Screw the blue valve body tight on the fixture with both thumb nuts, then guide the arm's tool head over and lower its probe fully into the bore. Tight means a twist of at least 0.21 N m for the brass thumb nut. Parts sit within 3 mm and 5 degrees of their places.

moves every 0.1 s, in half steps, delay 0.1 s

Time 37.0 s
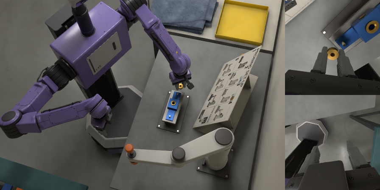C563 R432836380497600497474497404068e350783366 L515859440498600502406498465026e472746480

L483504479e506502500
hold
hold
hold
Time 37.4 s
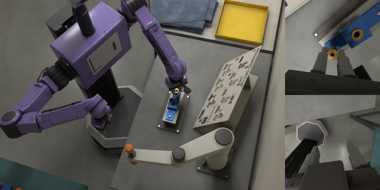C563 R432836380497600497474497404068e350783366 L511860435497600502408498461026e472746479

hold
L501502502
L503502503
L503504503
L502506501
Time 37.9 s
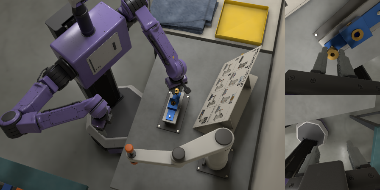C563 R432836380497600497474497404068e350783366 L512860435497600502408498461026e473746479

L502508501
L502510501
L502510501
L502510501
